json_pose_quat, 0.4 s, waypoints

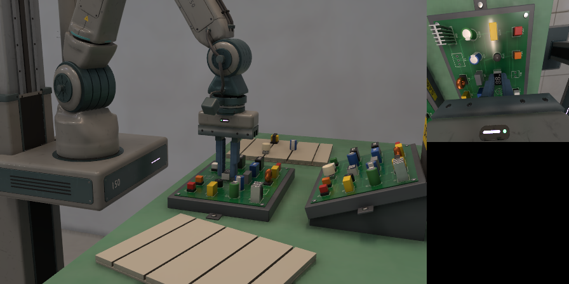R 428 -65 44, -1 1 -100, -100 0 1, 15. Camera 699 -937 327, -32 92 -24, 94 33 1
{"arm": {"position": [0.428, -0.065, 0.044], "rotation": [0.000, 0.707, -0.708, -0.004], "gripper": 0.015}}

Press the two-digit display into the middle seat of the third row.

{"arm": {"position": [0.428, -0.064, 0.039], "gripper": 0.000}}
